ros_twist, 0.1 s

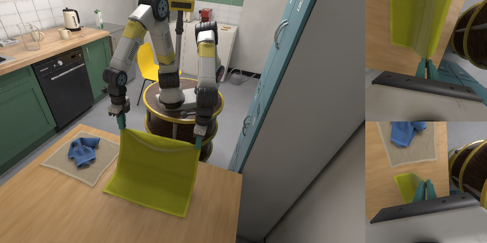R 282 -488 243, 0 0 -100, -74 67 -1, 8. L 541 -203 243, 0 1 -100, -74 67 0, 8. Camera 1045 -583 873, -68 39 -62, 44 90 8

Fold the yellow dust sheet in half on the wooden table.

right_twist: {linear: {x: 0.000, y: 0.000, z: 0.000}, angular: {x: 0.00, y: 0.00, z: 0.00}}
right_gripper: {position: 0.008}
left_twist: {linear: {x: 0.000, y: 0.000, z: 0.000}, angular: {x: 0.00, y: 0.00, z: 0.00}}
left_gripper: {position: 0.007}
